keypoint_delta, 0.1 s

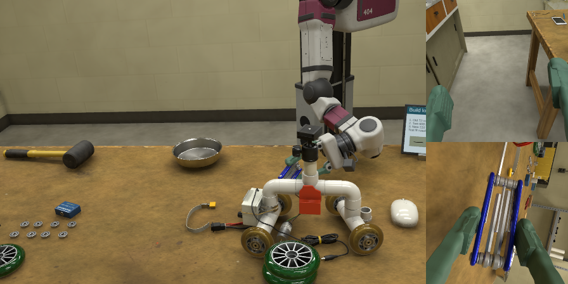R 154 614 1113, -93 34 -16, -36 -92 13, 36. L 1056 441 1562, -16 22 -96, -97 -21 11, 100. Camera 669, -4 42 91, 100 9 0

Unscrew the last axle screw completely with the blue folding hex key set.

R507515497475439510506503497 L500500500500500501500500500
